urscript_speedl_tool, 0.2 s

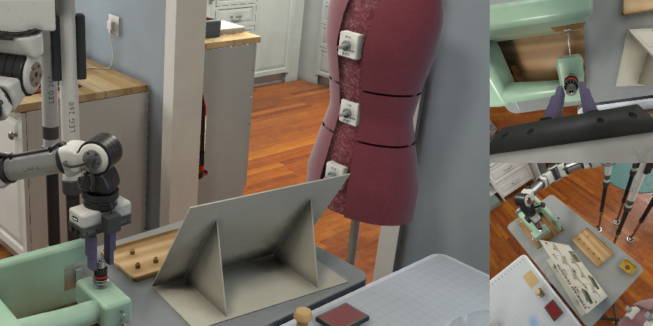R -231 733 1292, 0 100 0, 71 0 71, 28. Base. Camera 901, 3 37 93, 100 -7 0

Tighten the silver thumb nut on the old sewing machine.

speedl(in_tool([-0.001, -0.004, 0.000, -0.01, -0.01, -2.27]), a=5)
rq_move(190)
set_base([0.000, 0.000, 0.00])
